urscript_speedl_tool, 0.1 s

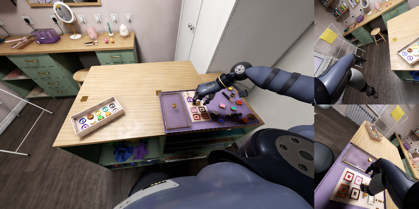R 231 447 365, -1 100 1, -100 -1 5, 22, tips 15 21 124, 15 73 125, 6 43 74, -10 40 66, -22 39 60. L -514 225 73, 0 100 0, 60 0 -80, 96, tips 15 12 123, 21 -106 124, 4 -106 125, -13 -107 122, -28 -104 102. Camera 534, 0 78 62, 100 0 0

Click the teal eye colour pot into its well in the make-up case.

speedl(in_tool([-0.029, -0.238, -0.011, 0.00, 0.00, 0.00]), a=5) # right
rq_move(196) # right
set_thumb([0.000, 0.000, 0.000]) # right
set_index([0.000, 0.000, 0.000]) # right
set_middle([0.000, 0.000, 0.000]) # right
set_ring([0.000, 0.000, 0.000]) # right
set_little([0.000, 0.000, 0.000]) # right
speedl(in_tool([0.000, 0.000, 0.000, 0.00, 0.00, 0.00]), a=5) # left
rq_move(0) # left
set_thumb([0.000, 0.000, 0.000]) # left
set_index([0.000, 0.000, 0.000]) # left
set_middle([0.000, 0.000, 0.000]) # left
set_ring([0.000, 0.000, 0.000]) # left
set_little([0.000, 0.000, 0.000]) # left
